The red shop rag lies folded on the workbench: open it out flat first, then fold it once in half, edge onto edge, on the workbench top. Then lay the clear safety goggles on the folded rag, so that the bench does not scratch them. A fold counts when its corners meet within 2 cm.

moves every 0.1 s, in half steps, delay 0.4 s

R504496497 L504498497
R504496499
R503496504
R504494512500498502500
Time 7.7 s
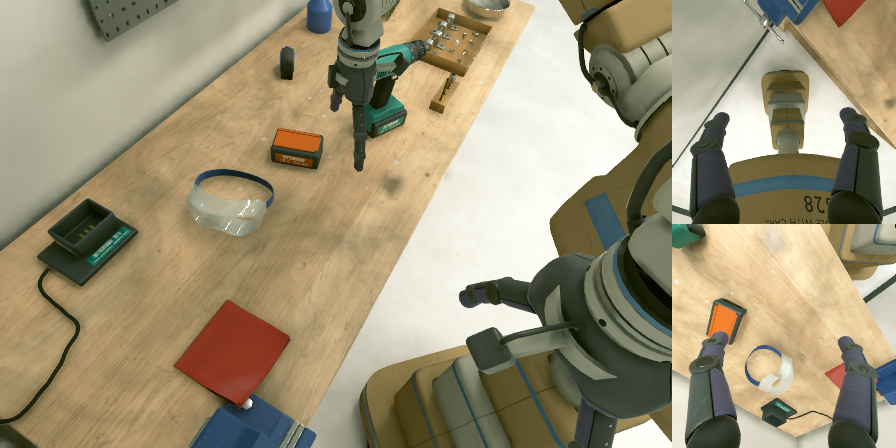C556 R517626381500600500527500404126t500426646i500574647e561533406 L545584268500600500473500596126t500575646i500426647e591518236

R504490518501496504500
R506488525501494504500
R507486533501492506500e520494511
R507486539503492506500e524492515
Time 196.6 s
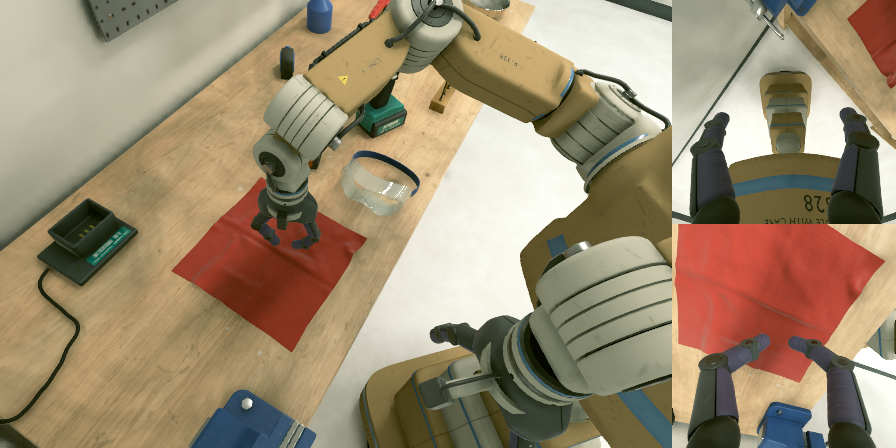C556 R494657341500600501599500484018t500477644i500512642e535571372 L545609268500600500473500596126t500575646i500426647e595538235

R508504438500478500500
R510504438500478502500
R508504440500478502500
R507508449500482500500
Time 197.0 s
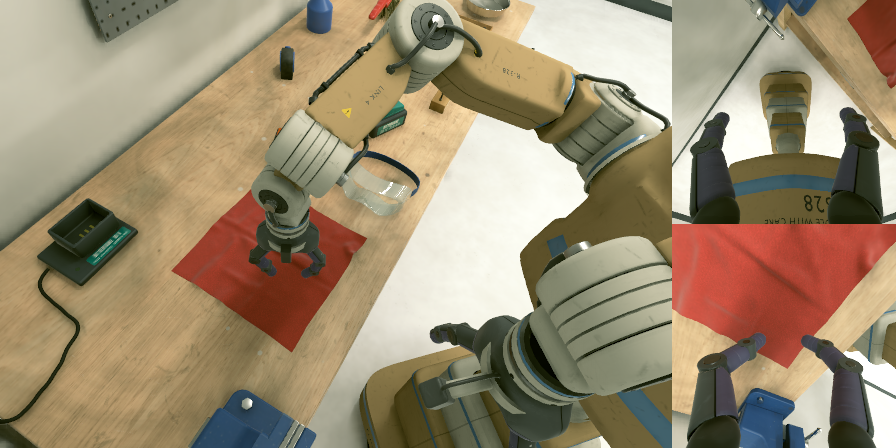C556 R495658327500600500600500501041t500471646i500528647e533572362 L545609268500600500473500596126t500575646i500426647e595538235

R507514461500486500500
R505522479
R505524491
R504518497
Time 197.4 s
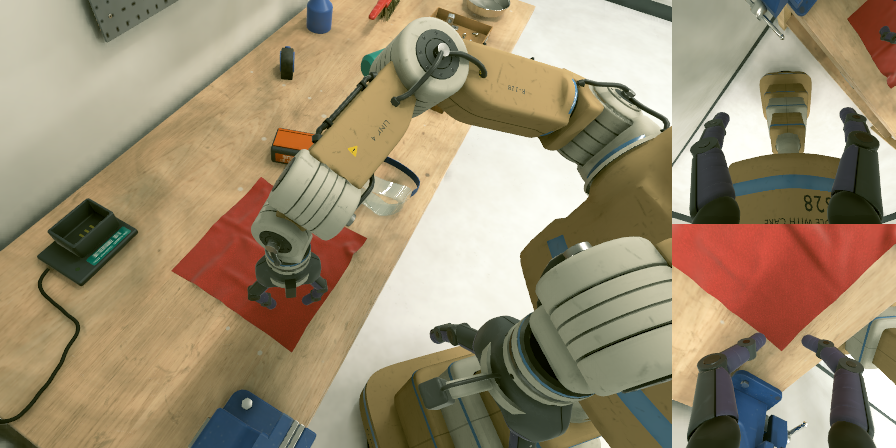C556 R496659315500600501598500518042t500471646i500529647e533573351 L545609268500600500473500596126t500575646i500426647e595538235

R504512499
hold
hold
hold
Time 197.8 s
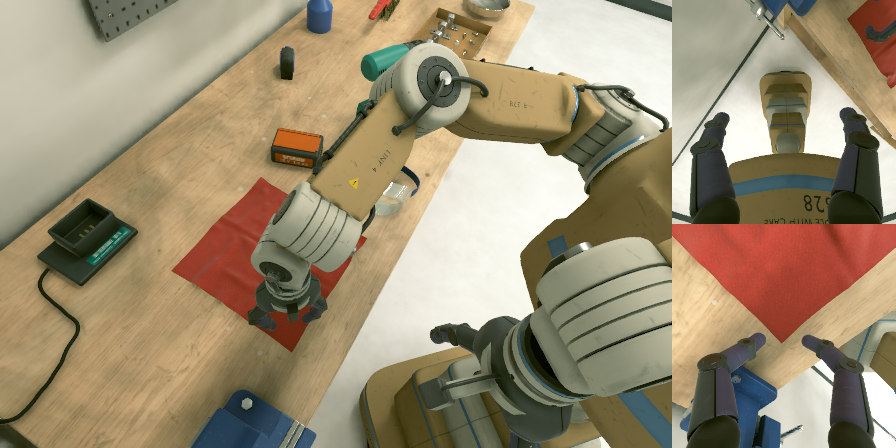C556 R496664309500600501597499524042t500471646i500529647e533576345 L545609268500600500473500596126t500575646i500426647e595538235

R502502500500498500500
R502508502
R502514502
R502520502498500502500
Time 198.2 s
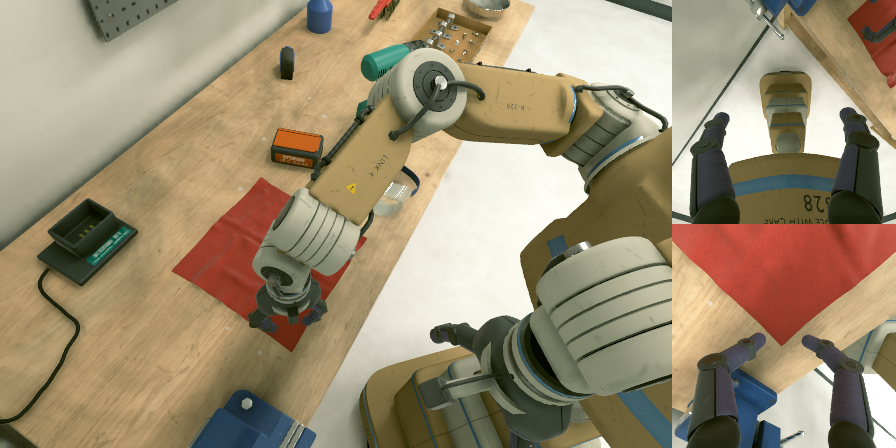C556 R496666309500600501597500524042t500471646i500529647e533577345 L545609268500600500473500596126t500575646i500426647e595538235

R500524502
R501522504
R502516502
R502510500
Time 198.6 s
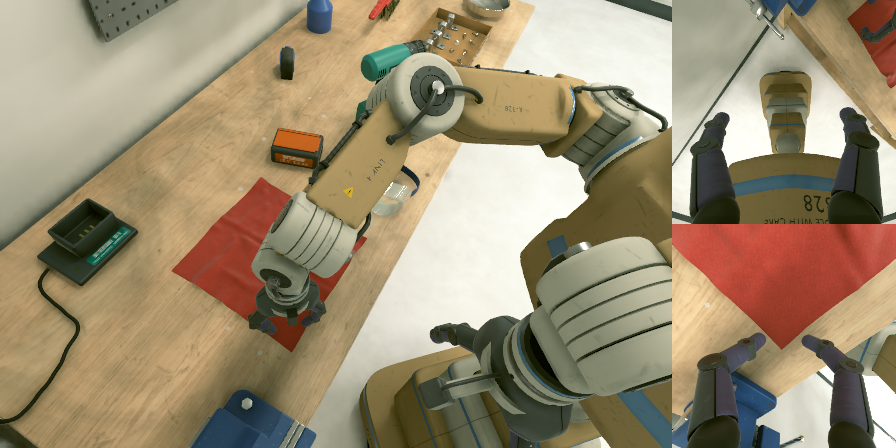C556 R496669309500600500597500524042t500471646i500529647e532579345 L545609268500600500473500596126t500575646i500426647e595538235

hold
hold
hold
R504498499
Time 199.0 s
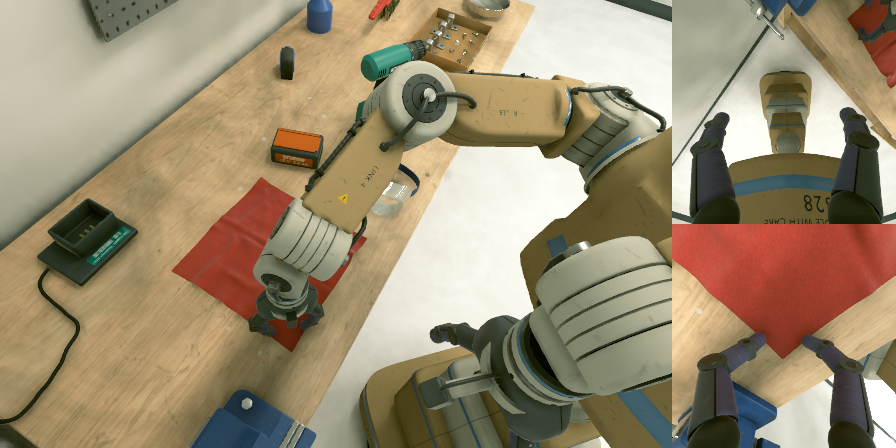C556 R495674310500600500597500524042t500471646i500529647e532582346 L545609268500600500473500596126t500575646i500426647e595538235

R504500499
hold
R504502499
hold
hold
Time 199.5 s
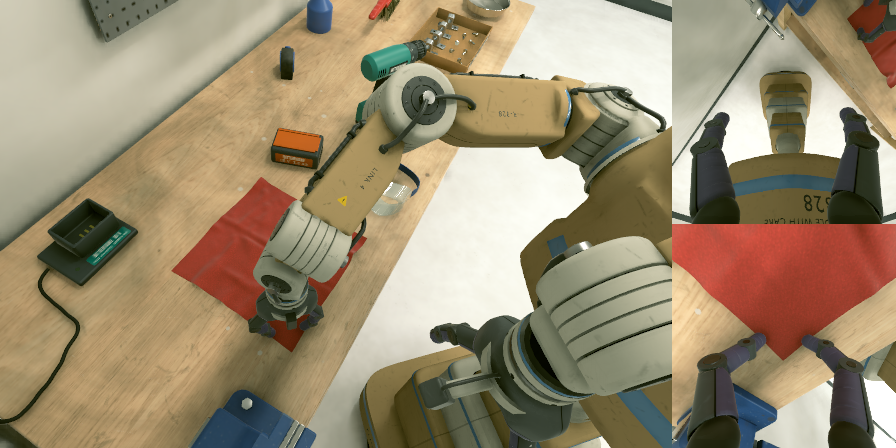C556 R495674310499600500597501524042t500471646i500529647e532582346 L545609268500600500473500596126t500575646i500426647e595538235

R504500499500500500500t500501500i500499500
Rt500505499i500493499
Rt500508499i500489498
Rt500509498i500488497
R504500499t500508499i500490498
hold
Rt500493502i500509503
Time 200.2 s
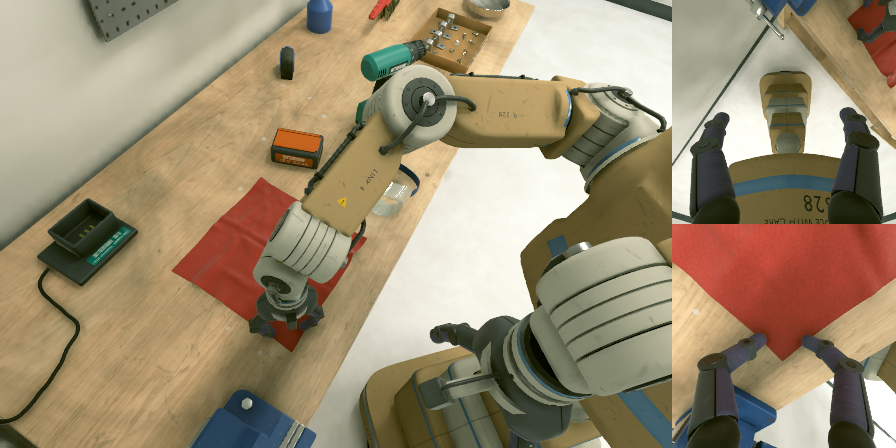C556 R495674310500600500597500525039t500472645i500527646e532583346 L545609268500600500473500596126t500575646i500426647e595538235

R504496499t500490503
Rt500489503
Rt500492502i500506501
Rt500493501
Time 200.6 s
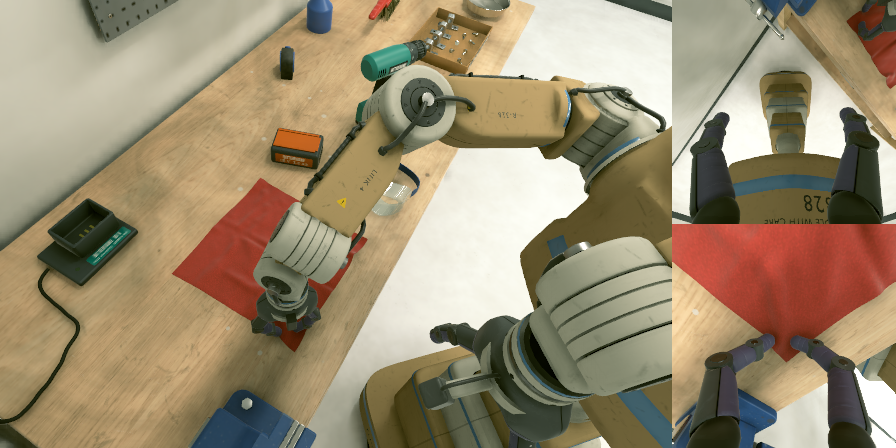C556 R495675310500600500597500524016t500482644i500514643e532583346 L545609268500600500473500596126t500575646i500426647e595538235

Ri500504501
Rt500496501
Ri500503501
Rt500498501
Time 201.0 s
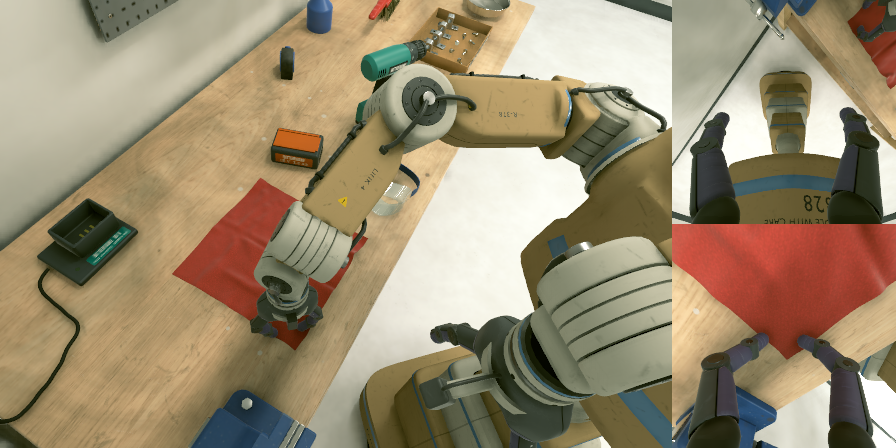C556 R495674310500600500597501524036t500472646i500525646e532583346 L545609268500600500473500596126t500575646i500426647e595538235

Ri500503501
Rt500498501
Rt500499500
hold
Ri500503501
Rt500499500
R504502499
Rt500500501
R504500499
Rt500501500
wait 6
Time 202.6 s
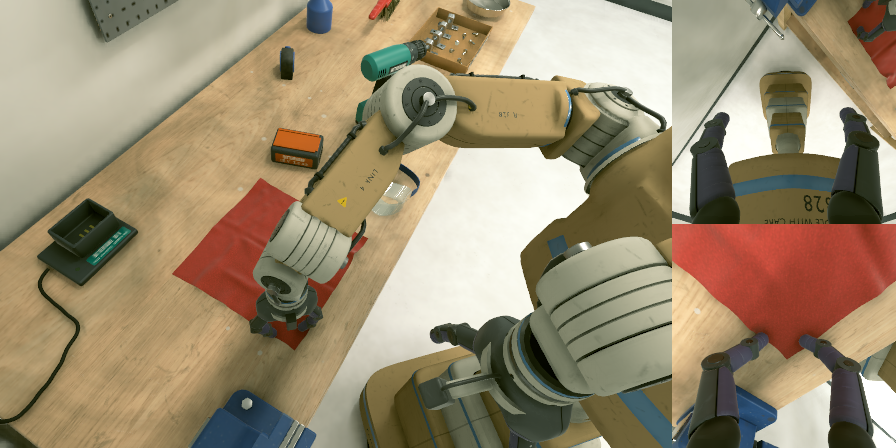C556 R495674310500600500597500524035t500474646i500526647e532583346 L545609268500600500473500596126t500575646i500426647e595538235

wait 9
R504502501
hold
R504500499
hold
hold
hold
R504502499
hold
hold
R504500501
hold
hold
hold
R504502499
hold
R504500499
hold
hold
hold
hold
hold
R504502499
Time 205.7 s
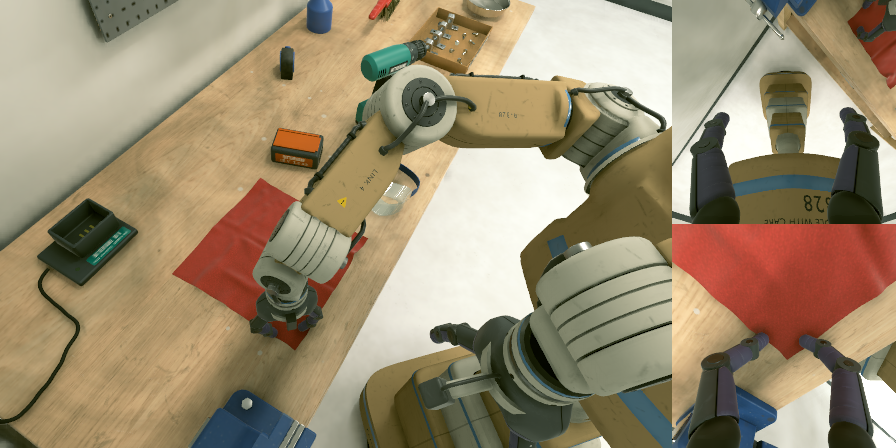C556 R495674310500600500597500524035t500474646i500526646e532583346 L545609268500600500473500596126t500575646i500426647e595538235

hold
R504500499i500503502
hold
hold
hold
hold
hold
hold
Ri500504501
hold
Ri500504500
hold
hold
hold
hold
Ri500503501
hold
hold
hold
Ri500502501
hold
hold
R504502499
hold
hold
R504500499
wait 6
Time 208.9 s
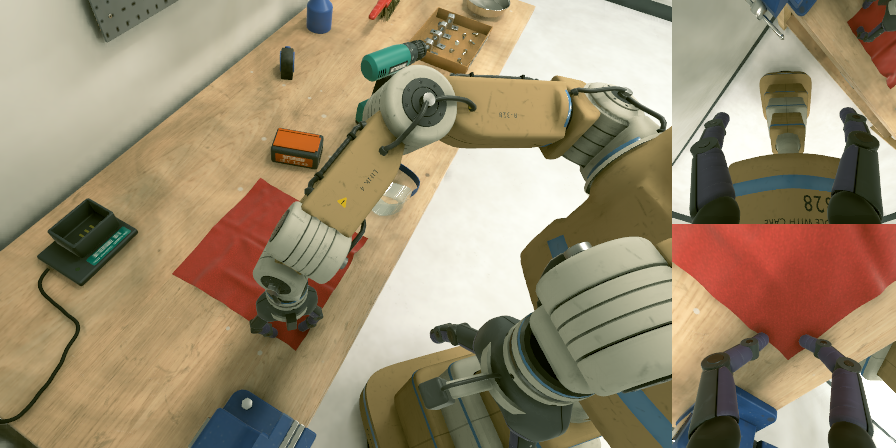C556 R495674310500600500597500524035t500474646i500526646e532583346 L545609268500600500473500596126t500575646i500426647e595538235

R504502499
hold
R504500499
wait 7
R504502499
hold
R504500499i500502502
hold
hold
Ri500502501
hold
hold
hold
hold
hold
hold
Ri500503500
R502500500
hold
hold
R504500501
hold
hold
hold
R504502499
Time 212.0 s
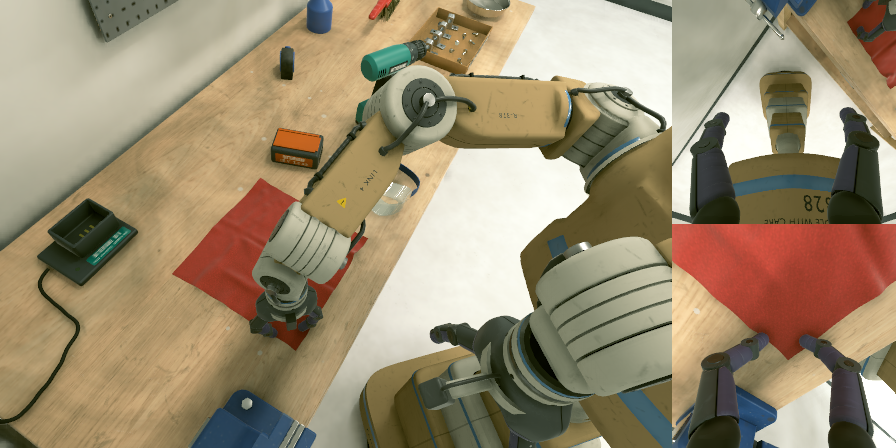C556 R495674310500600500597500525036t500474646i500526647e532583346 L545609268500600500473500596126t500575646i500426647e595538235

hold
R504500499i500502501
hold
hold
hold
hold
hold
hold
R504502499i500501501
hold
hold
R504500499
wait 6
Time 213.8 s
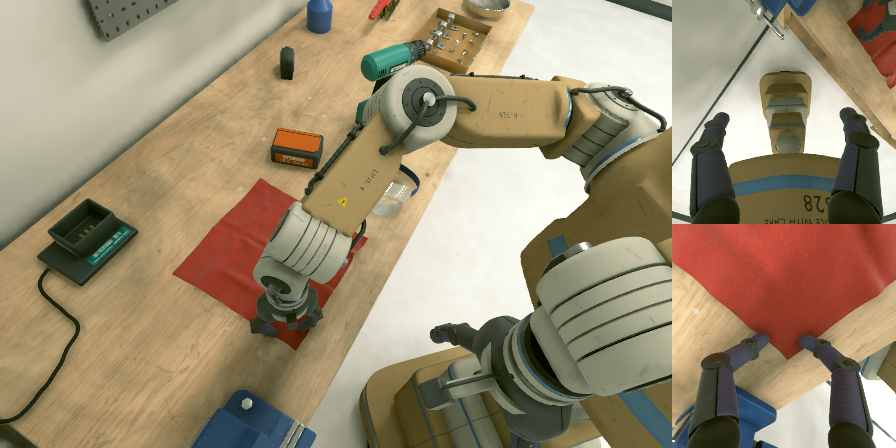C556 R495674310500600500597500525035t500474646i500526646e532583346 L545609268500600500473500596126t500575646i500426647e595538235

Ri500502500
Rt500501500
hold
Ri500502501
hold
R504502499
hold
R504500499
Rt500499500
hold
hold
hold
hold
hold
hold
R504502499
hold
R504500499
hold
hold
hold
hold
hold
Rt500499501
hold
hold
hold
hold
hold
hold
hold
hold
Rt500498500
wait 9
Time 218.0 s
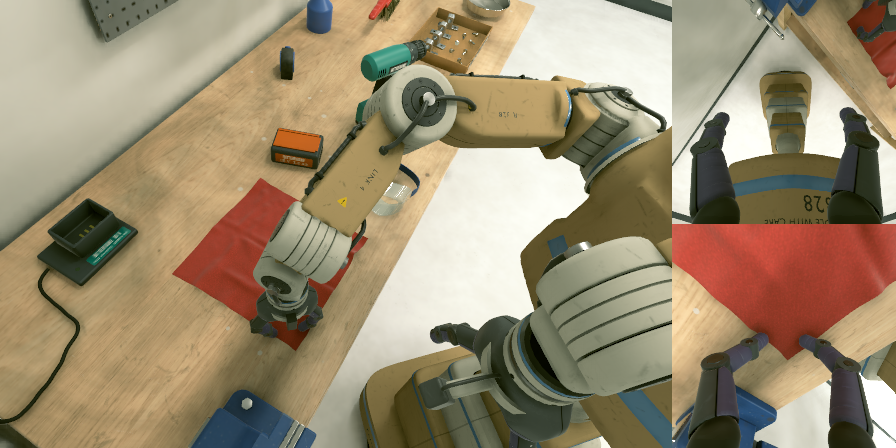C556 R495674310500600500597500525036t500473645i500526647e532583346 L545609268500600500473500596126t500575646i500426647e595538235

hold
Rt500499500
hold
Rt500500499
hold
hold
Rt500500501
hold
hold
R502502500
Ri500503501
R504500499
hold
hold
hold
Ri500502501
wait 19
Ri500501501
hold
hold
hold
hold
hold
Ri500502501
hold
hold
hold
hold
hold
hold
hold
Rt500500499
hold
hold
Ri500502500
Rt500500501
hold
hold
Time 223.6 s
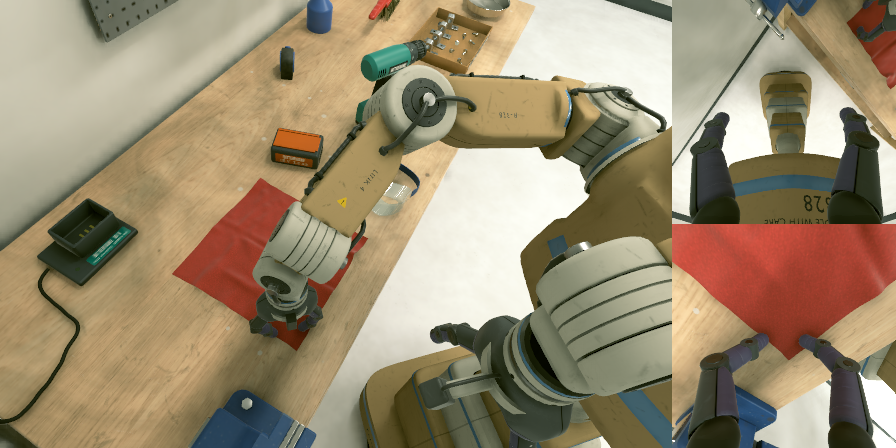C556 R495674310500600500597500525035t500474645i500526646e532583346 L545609268500600500473500596126t500575646i500426647e595538235

hold
hold
R504502501
hold
R504500499i500501501
hold
hold
Rt500499500
hold
hold
hold
Ri500502501
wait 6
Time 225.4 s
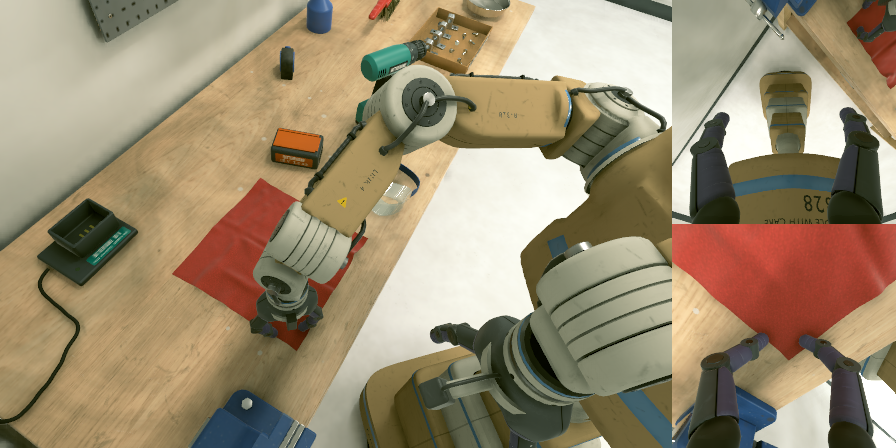C556 R495674310500600500597500525035t500474646i500526647e532583346 L545609268500600500473500596126t500575646i500426647e595538235

hold
hold
hold
hold
hold
Rt500500501
hold
hold
hold
Rt500499500i500502501
hold
hold
hold
hold
hold
hold
hold
hold
hold
Rt500499499
hold
hold
hold
Rt500501501
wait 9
Rt500500499
R504500499
hold
hold
Rt500500501
hold
hold
Ri500502500
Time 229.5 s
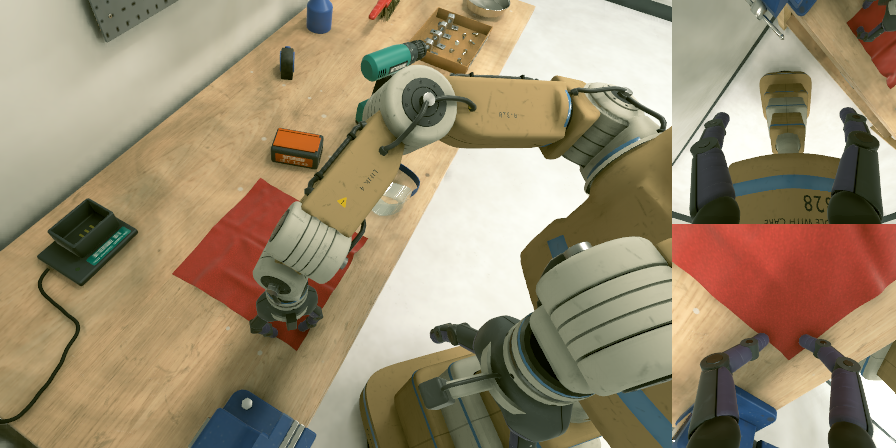C556 R495674310500600500597500525035t500474646i500526647e532583346 L545609268500600500473500596126t500575646i500426647e595538235

hold
hold
hold
R504502501
hold
R504500499t500499500
hold
Ri500501501
hold
Rt500499500
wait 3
R502502500
hold
R504500499
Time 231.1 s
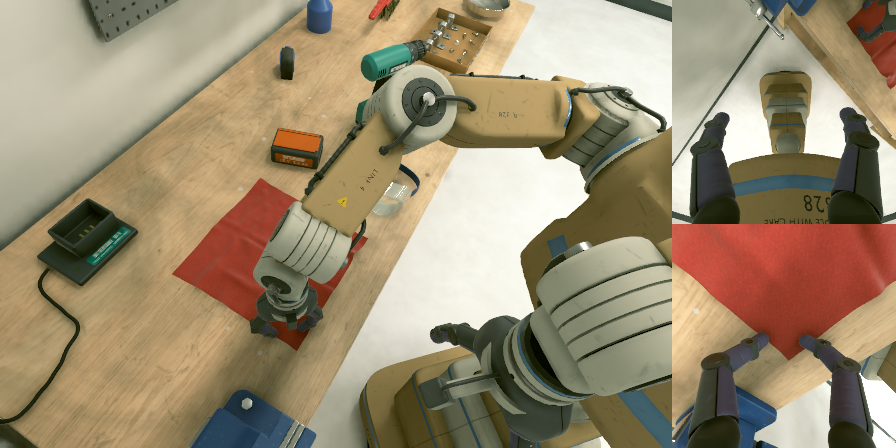C556 R495674310500600500597500525035t500474646i500526646e532583346 L545609268500600500473500596126t500575646i500426647e595538235

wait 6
Ri500502501
R504500501500502500500t500499500
R504498501500504500500t500500501i500500501
R504500499500506502500t500514496i500481494
R504500499500506502500t500526490i500464483
R504498501500504500500t500534483i500455472
R504496501500504500500t500524488i500469481
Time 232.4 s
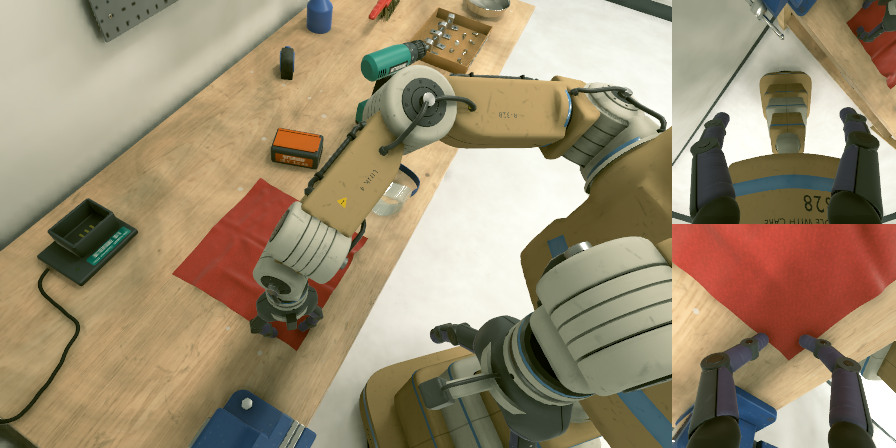C556 R495674310500600500597500524035t500473646i500525647e532583346 L545609268500600500473500596126t500575646i500426647e595538235

R504498499500504500500t500516493i500479489
R506500499500506500500t500518491i500475486
Rt500519491
R504500499500504500500t500521489i500472483
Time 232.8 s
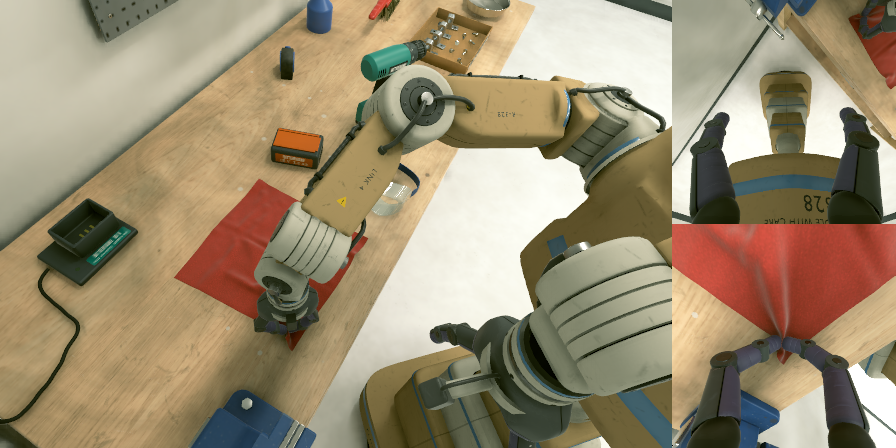C556 R496675310500600500598500521000t500490641i500505639e531583346 L545609268500600500473500596126t500575646i500426647e595538235

R504500499500504500500t500524486i500469479
R506500501502506500500t500525485i500467477
R506500501502506500500
R506500499500504500500t500526485
